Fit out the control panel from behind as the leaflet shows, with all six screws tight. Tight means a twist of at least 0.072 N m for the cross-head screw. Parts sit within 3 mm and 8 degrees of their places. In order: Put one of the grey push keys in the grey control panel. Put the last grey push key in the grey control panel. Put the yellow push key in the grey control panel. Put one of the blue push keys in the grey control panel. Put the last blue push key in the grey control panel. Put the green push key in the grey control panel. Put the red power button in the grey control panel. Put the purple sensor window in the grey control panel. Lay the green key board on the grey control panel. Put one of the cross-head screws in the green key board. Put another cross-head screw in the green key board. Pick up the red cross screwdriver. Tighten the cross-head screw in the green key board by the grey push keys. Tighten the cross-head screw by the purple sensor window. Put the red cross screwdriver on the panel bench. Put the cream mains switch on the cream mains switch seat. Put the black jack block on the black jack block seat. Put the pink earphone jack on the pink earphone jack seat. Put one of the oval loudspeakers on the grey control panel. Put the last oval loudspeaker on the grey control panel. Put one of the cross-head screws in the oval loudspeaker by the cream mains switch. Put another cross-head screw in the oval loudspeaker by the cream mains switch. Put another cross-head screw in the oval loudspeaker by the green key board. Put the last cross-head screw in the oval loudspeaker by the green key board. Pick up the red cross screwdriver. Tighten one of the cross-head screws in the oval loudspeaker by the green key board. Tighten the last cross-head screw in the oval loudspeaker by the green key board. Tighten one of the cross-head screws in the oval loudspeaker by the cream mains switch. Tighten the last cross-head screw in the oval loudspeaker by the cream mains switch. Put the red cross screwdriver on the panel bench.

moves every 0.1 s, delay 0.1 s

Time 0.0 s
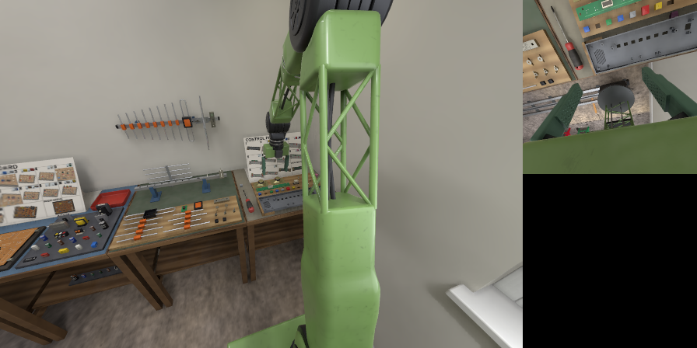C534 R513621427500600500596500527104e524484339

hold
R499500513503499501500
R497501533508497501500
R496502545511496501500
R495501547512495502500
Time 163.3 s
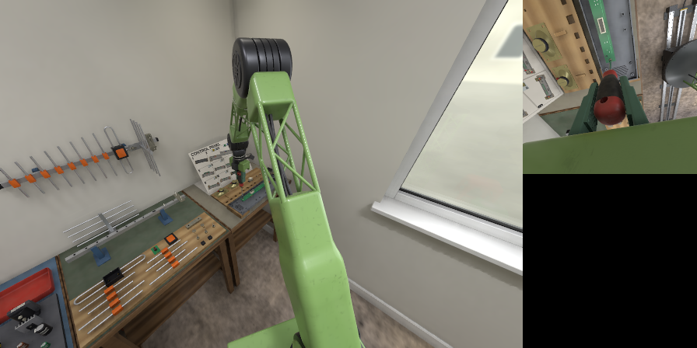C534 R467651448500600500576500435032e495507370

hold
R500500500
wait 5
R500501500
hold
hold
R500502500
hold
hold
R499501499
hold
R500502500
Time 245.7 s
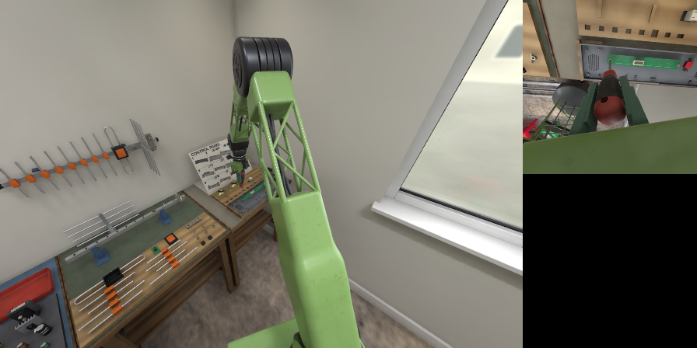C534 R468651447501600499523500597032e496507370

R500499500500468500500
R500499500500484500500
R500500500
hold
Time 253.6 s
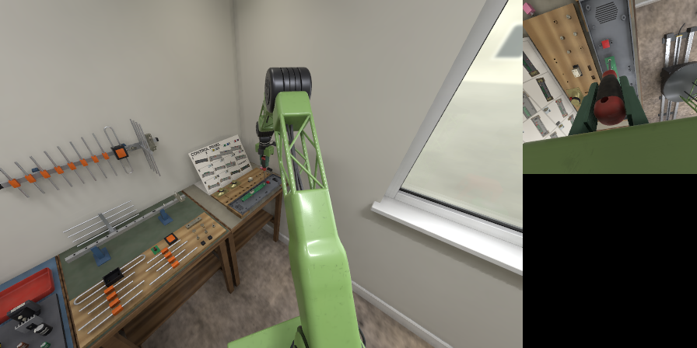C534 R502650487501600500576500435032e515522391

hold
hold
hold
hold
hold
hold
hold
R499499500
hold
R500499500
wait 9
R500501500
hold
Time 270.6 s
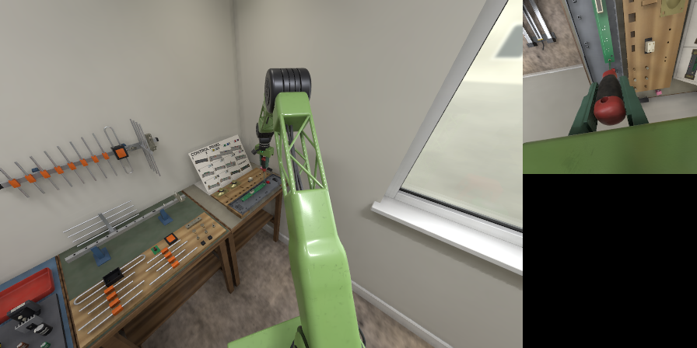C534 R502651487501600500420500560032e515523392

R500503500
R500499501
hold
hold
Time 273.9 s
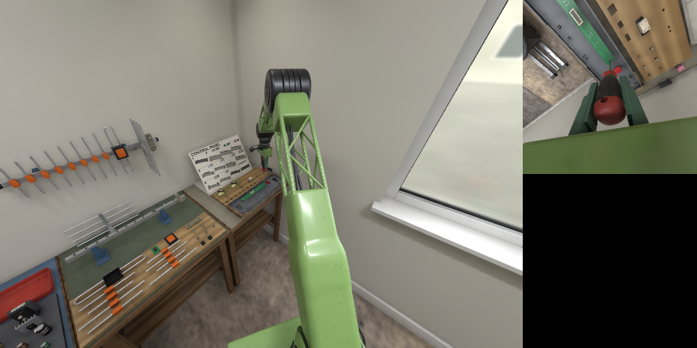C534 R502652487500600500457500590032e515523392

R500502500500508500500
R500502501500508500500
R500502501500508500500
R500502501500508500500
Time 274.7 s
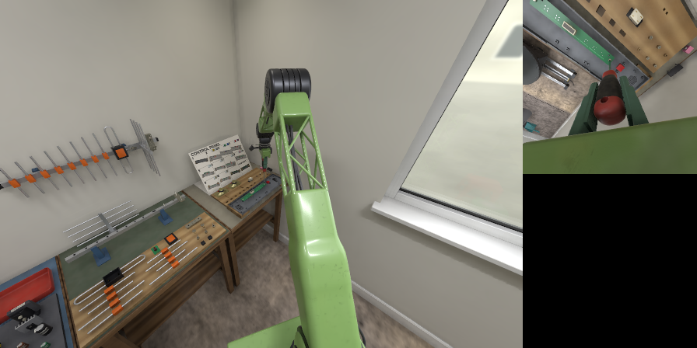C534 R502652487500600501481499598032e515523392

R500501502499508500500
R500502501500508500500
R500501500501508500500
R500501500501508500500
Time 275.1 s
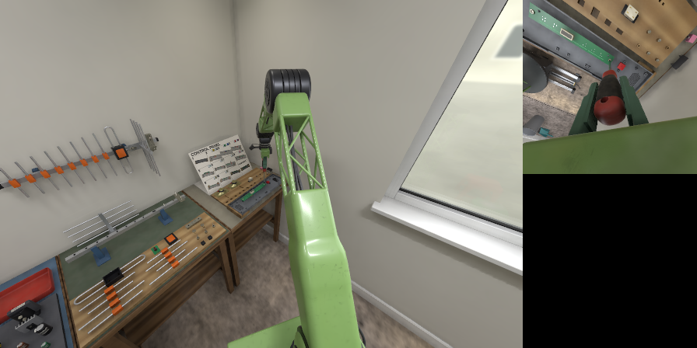C534 R502652487500600500494500600032e515523392

R500502501500508500500
R500502501500508500500
R500502499501507500500
R500501500501507500500
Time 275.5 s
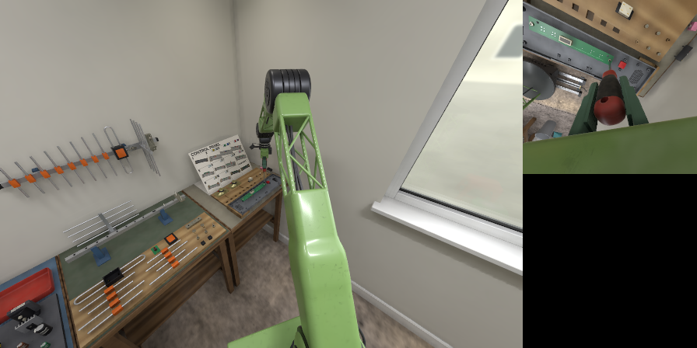C534 R502652487500600500504500600032e515524392

R500501501500508500500
R500502501500508500500
R500502500501508500500
R500501501500508500500
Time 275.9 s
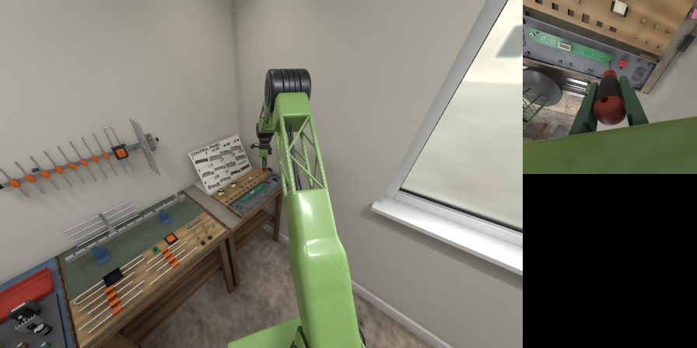C534 R502652487500600500518500598032e515523392

R500501501500508500500
R500502500501508500500
R500501500501508500500
R500501501500508500500
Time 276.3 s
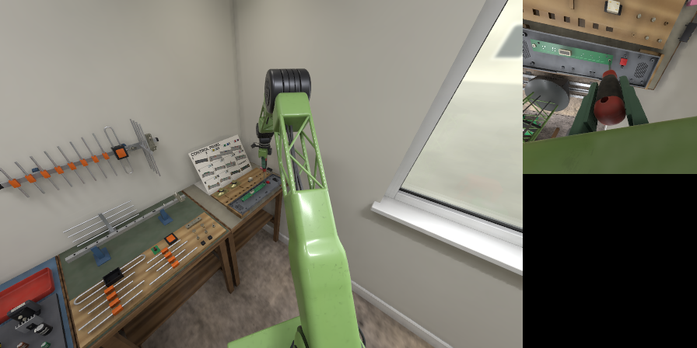C534 R502652487501600500530500596032e515523392

R500502501500508500500
R500502500501508500500
R500501500501508500500
R500501500501507500500
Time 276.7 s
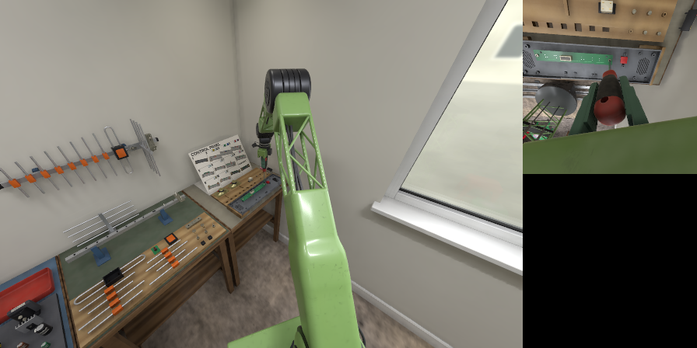C534 R502652487500600500540500592032e515523392

R500501501500507500500
R500502501500508500500
R500502500501508500500
R500501500501508500500
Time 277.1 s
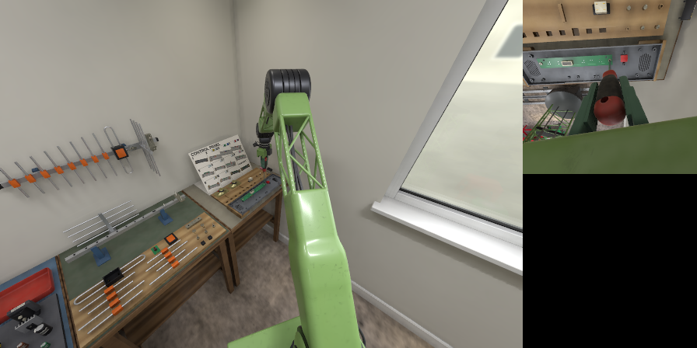C534 R502652487500600500551500586032e515523392

R500501501500508500500
R500502501500508500500
R500502500501508500500
R499501500501508499500
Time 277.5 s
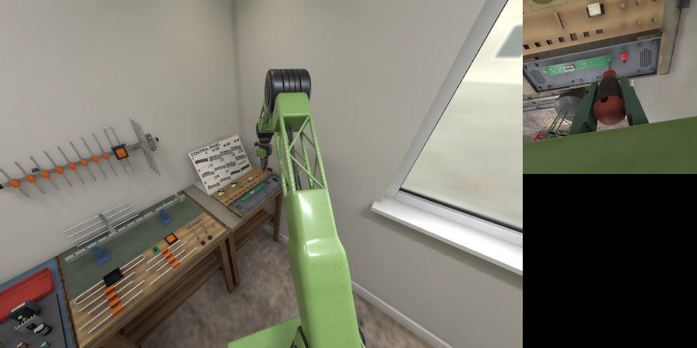C534 R502652487500600500561500580032e515524393

R501501500501508500500
R500501502500508500500
R500501501500508500500
R499502500501508499500
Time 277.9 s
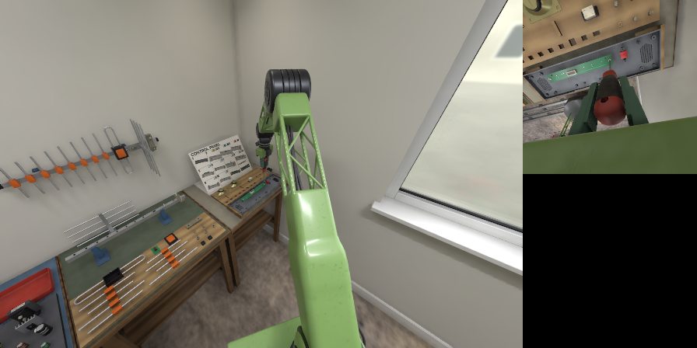C534 R502652487500600499570500571032e515524392

R501502501501508500500
R500501502500508500500
R501501500501508500500
R501501499502507500500
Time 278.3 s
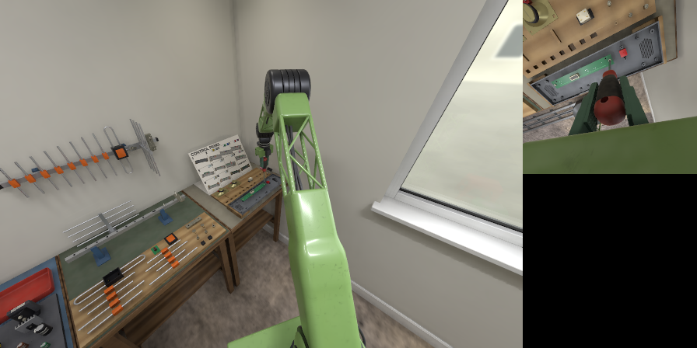C534 R502652487500600500579500561032e515523392

R499501500501507499500
R499502501500508499500
R501502501500508500500
R502501500501508501500
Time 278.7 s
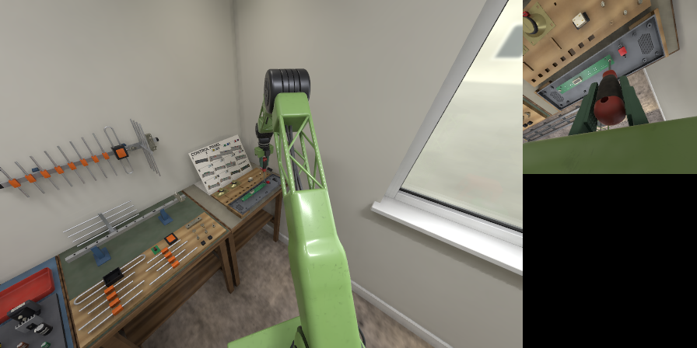C534 R502652487500600500586500551032e515523392

R499501500501508499500
R500501501500508499500
R501501501500508500500
R500502500501508500500
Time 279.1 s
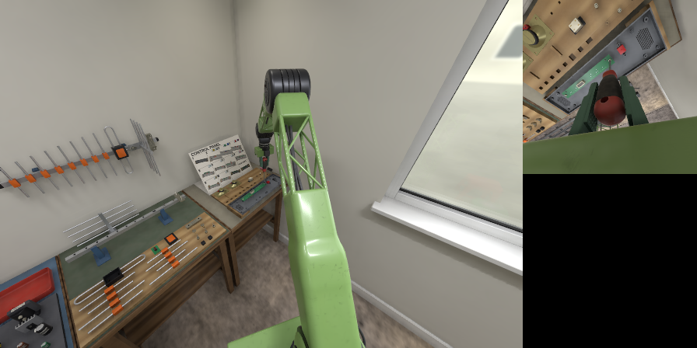C534 R502652487500600500592500540032e515523392

R500501500501507499500
R500501501500507499500
R501502501500508500500
R501501500501508500500
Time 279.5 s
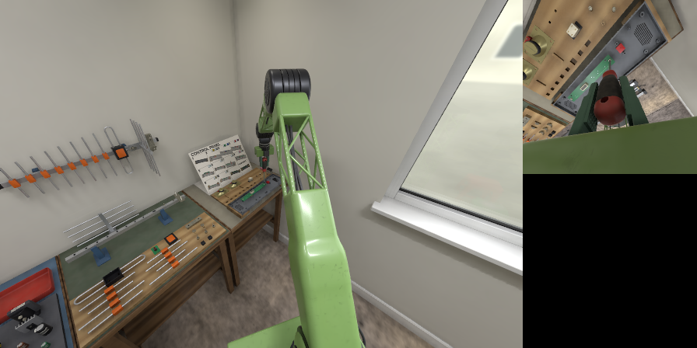C534 R502652487501600500596500529032e515524392

R500501500501508499500
R500501501500508499500
R500502501500508499500
R501502500501508500500
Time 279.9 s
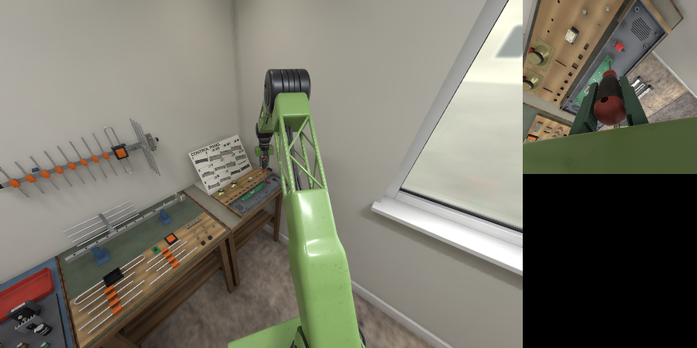C534 R502652487501600500599499517032e515524392

R501501500501507500500
R500501501500507499500
R500501501500508499500
R500502500501508499500
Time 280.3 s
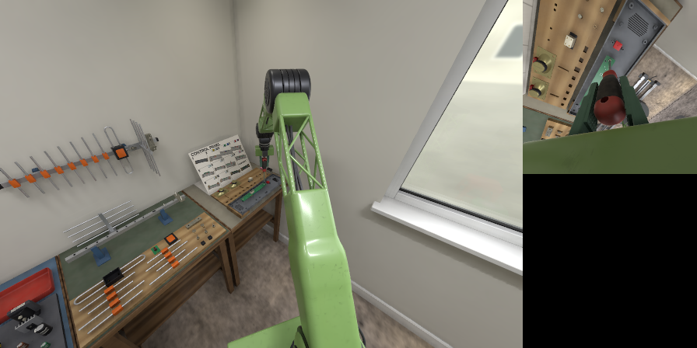C534 R502652487501600500600499507032e515524392

R501501500501508500500
R501501501500508500500
R500502501500508499500
R500501500501508499500
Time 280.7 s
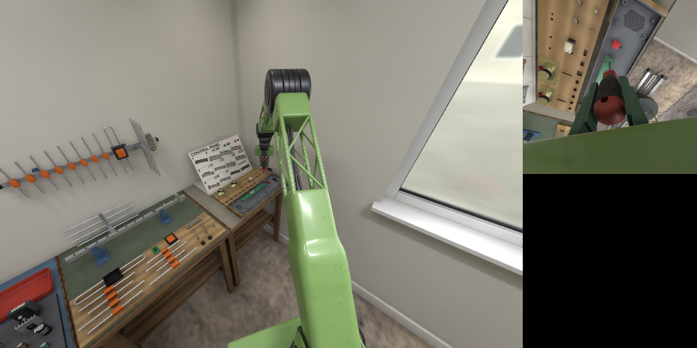C534 R502652487501600500600499492032e515524393

R500501500501507499500
R501502501500507500500
R501501501500508500500
R500501500501508499500
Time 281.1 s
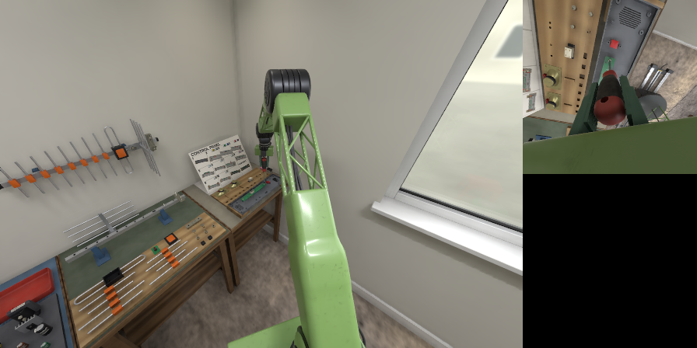C534 R502652487500600500598500481032e515524392

R500501500501508499500
R500502501500508499500
R501502501500508500500
R501501499501508500500
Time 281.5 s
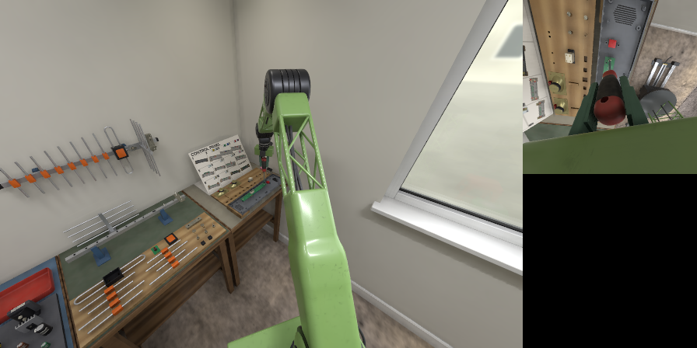C534 R502652487501600500595499470032e515524392

R500501500501508499500
R500501501500508499500
R501501501500508500500
R501502499501507500500
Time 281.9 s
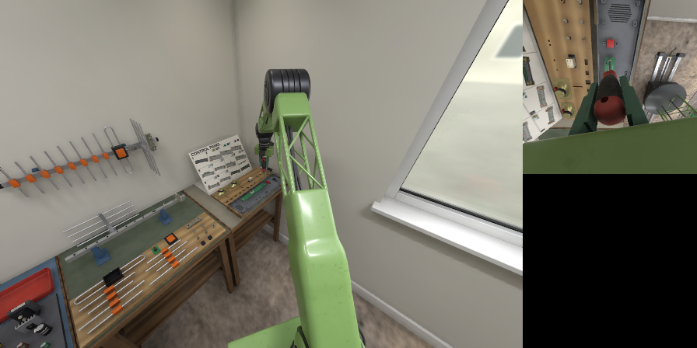C534 R502652487500600500590500457032e515523392

R500501501500507499500
R500501501500508499500
R501502501500508500500
R501501499501508500500
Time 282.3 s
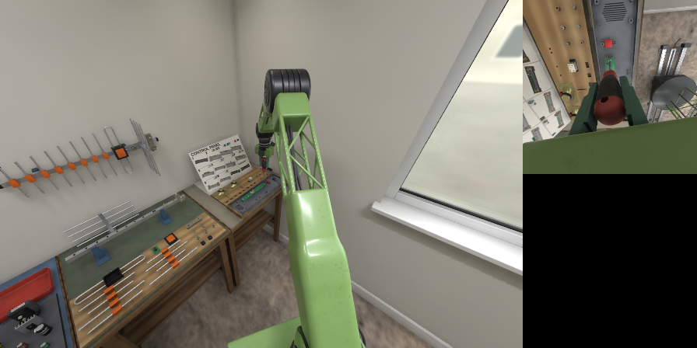C534 R502652487500600500585500447032e515524393

R500501501500508499500
R500501501500508499500
R500502501500508499500
R500501499501508499500
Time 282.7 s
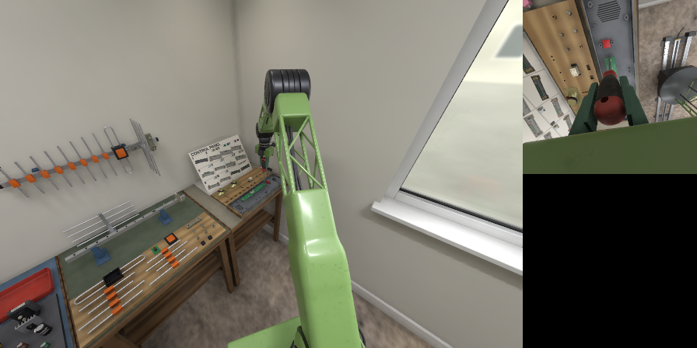C534 R502652487501600500577499437032e515524393

R500501501500507499500
R501501501500507500500
R501501501500506500500
hold
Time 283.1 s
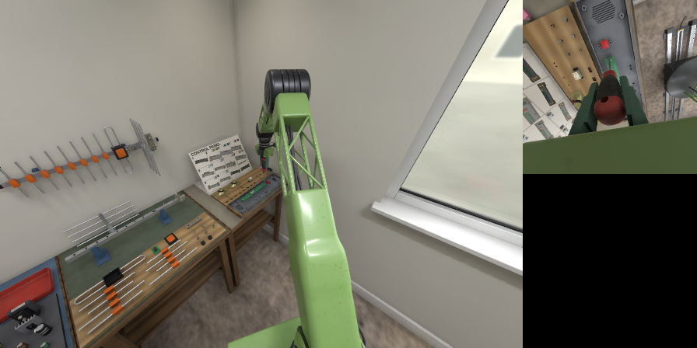C534 R502652487500600499570499429032e515524393

hold
hold
R500500500500500500500
R500499500
R500497500
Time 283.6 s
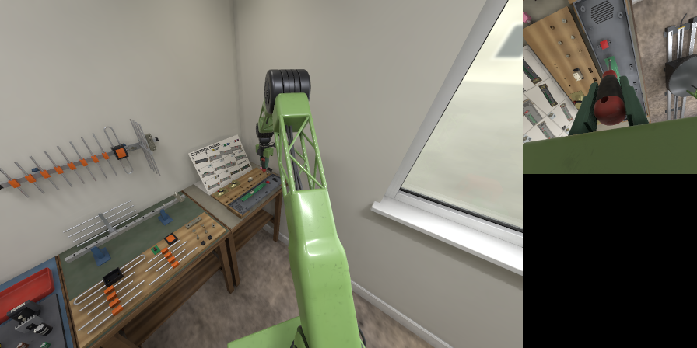C534 R502652487501600499570499428032e515524393

R500496499501500500500
R500497499
R500498499
hold
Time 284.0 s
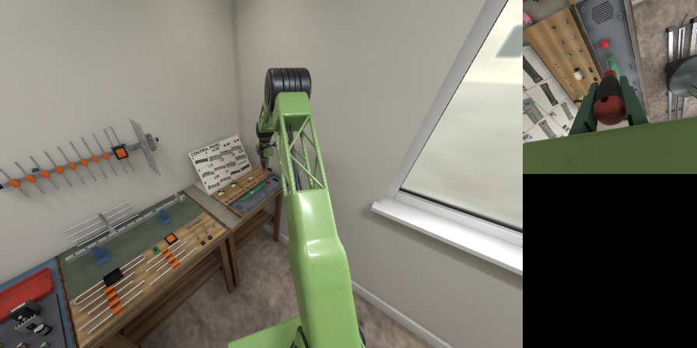C534 R502651487501600500570500428032e515523392

hold
R500499500500497500500
R500500500500483500500
R501500500500468500500
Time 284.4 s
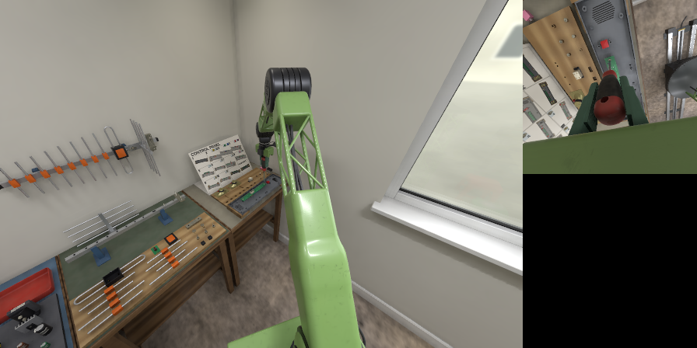C534 R502651487501600500578500437032e515523392

R501500500500462500500
R500499500500461500500
R499499499500461499500
R499500501499461499500
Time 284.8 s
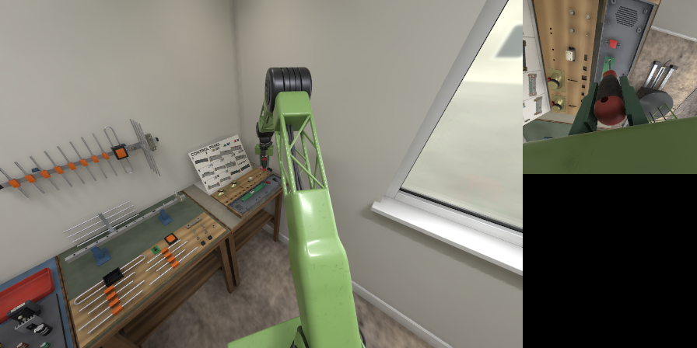C534 R502651486501600501600499492032e515522391

R500500501499461500500
R500501500500461500500
R500499500500461500500
R500500500500461500500
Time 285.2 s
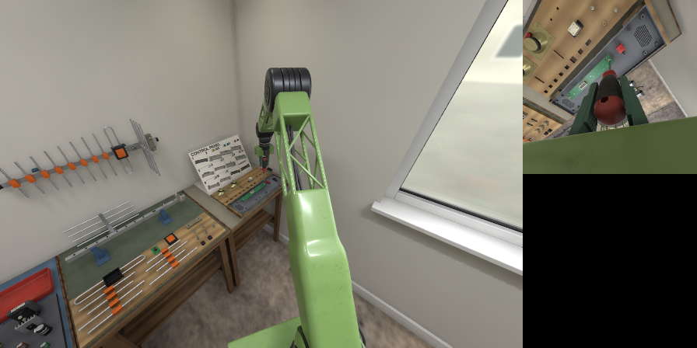C534 R502650487501600500587499550032e515523392

R501500500500461500500
R501499499500461500500
R500500500500461500500
R499500500500461499500
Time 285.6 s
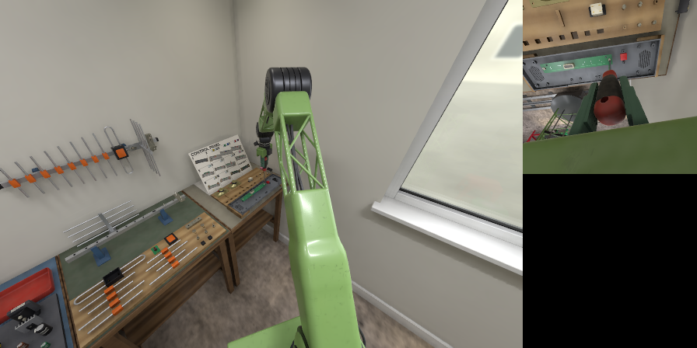C534 R502651487500600501543499590032e515522391

R499500500500461499500
R500500501499461500500
R500500501499462500500
R500500500500474500500
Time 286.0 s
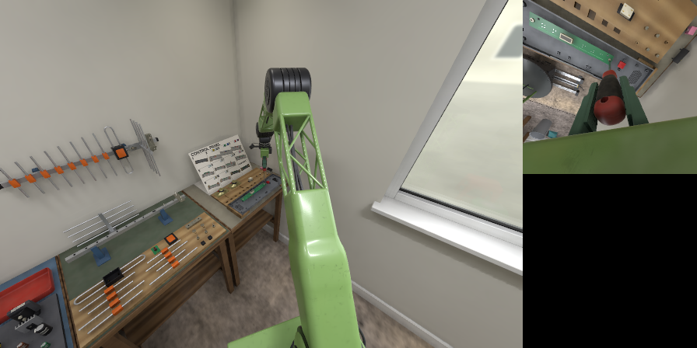C534 R502651487501600500484500599032e515523392

R500499499
hold
R500500500500500500500
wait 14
R500499499
hold
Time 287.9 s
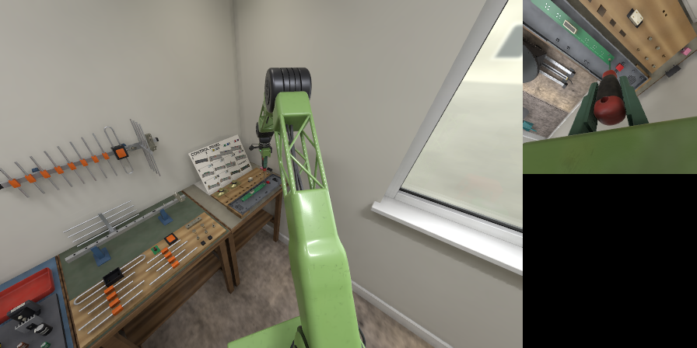C534 R502651487501600500476500597032e515523392

hold
hold
hold
R500500500
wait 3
R500501500
R500502500
R500502500
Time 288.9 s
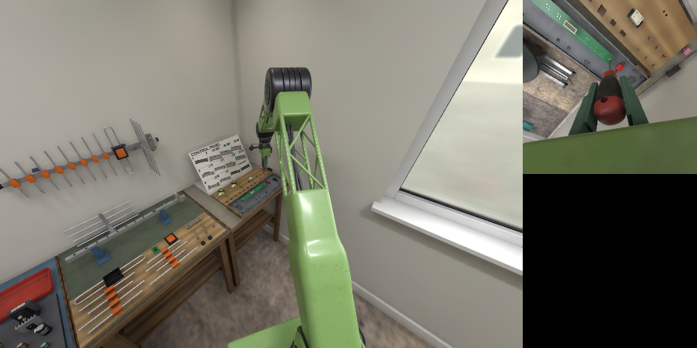C534 R502651486501600500476500597032e515523392

R500502500
R500502500
R500502500
R500502500
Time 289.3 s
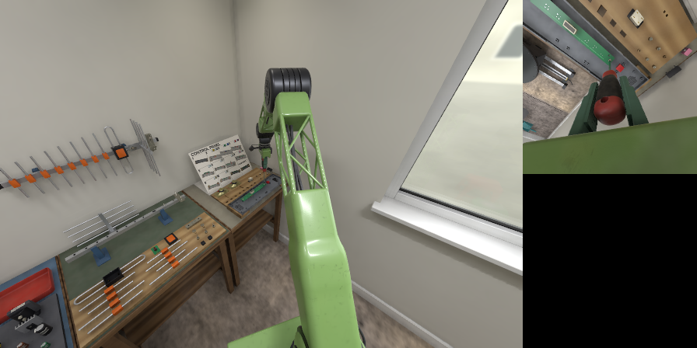C534 R502652487500600501476499597032e515523392

hold
R500503500
hold
R500502500
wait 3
R500503500
hold
hold
R500500500
R500498500
R500497500
R500497500
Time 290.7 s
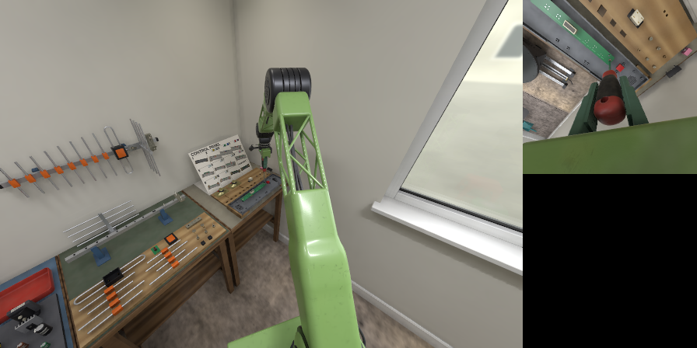C534 R502651486501600500476500597032e515523392

R500497500
hold
hold
hold
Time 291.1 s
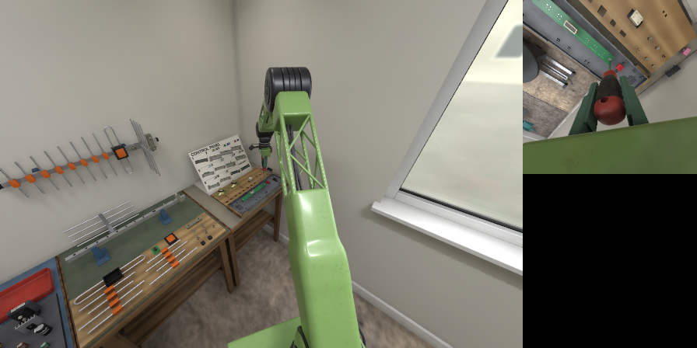C534 R502650486501600500476500597032e515522391

R500500500500494500500
R500500500500479500500
R500500500500466500500
R500500500500462500500
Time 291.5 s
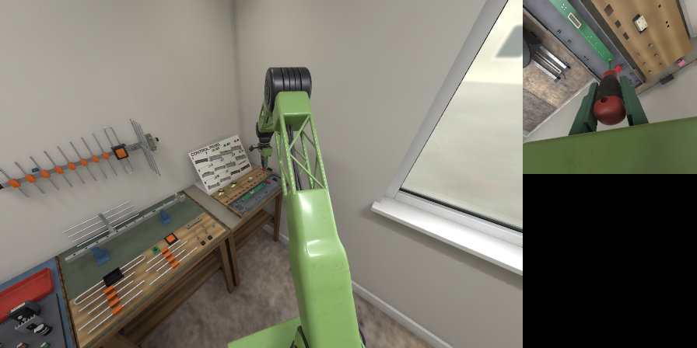C534 R502650486500600501448500586032e515522391

R500500500500468500500
R500500500500484500500
R500499500500496500500
hold
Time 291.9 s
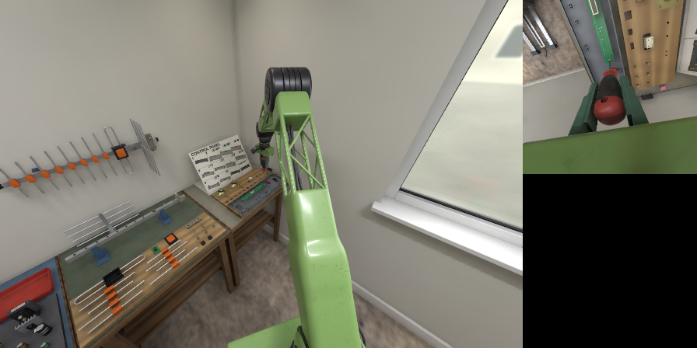C534 R502650486500600501426500567032e515522391

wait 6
R501500500
hold
hold
hold
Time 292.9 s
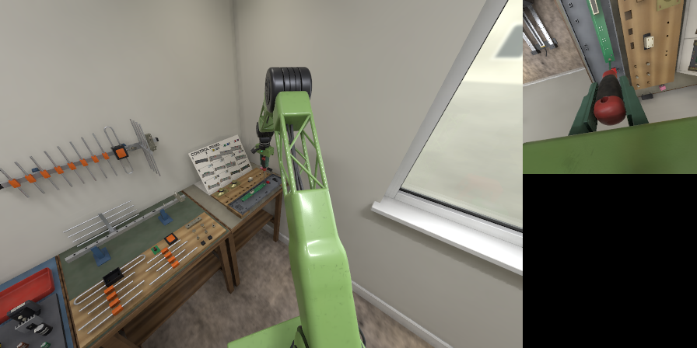C534 R502650487500600501426500567032e515522391

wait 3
R500501500
R500502500
R500503500
R500502500
R500502500
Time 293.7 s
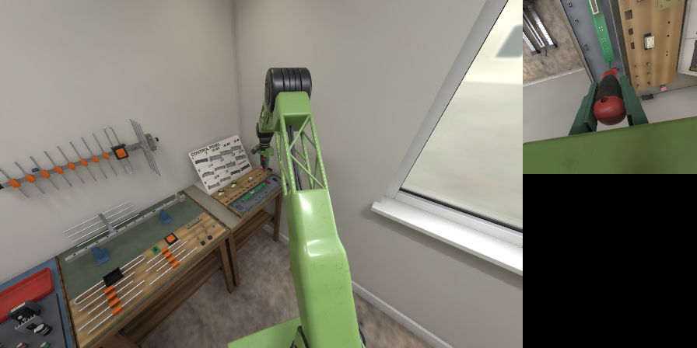C534 R502651486500600501426500567032e515523392

R500502500
R500503500
hold
hold
R500502500
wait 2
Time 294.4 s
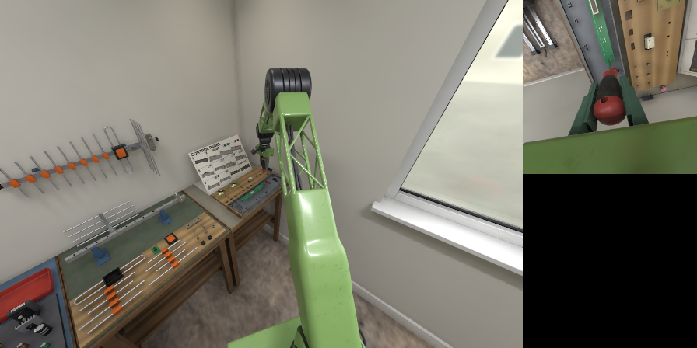C534 R502652486500600501426500567032e515523392

hold
R500503500
hold
R500502500
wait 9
R500503500
hold
R500502500
hold
hold
hold
hold
hold
R500503500
hold
R500504500
hold
R500504500500503500500
R500504500500510500500
R500504500500515500500
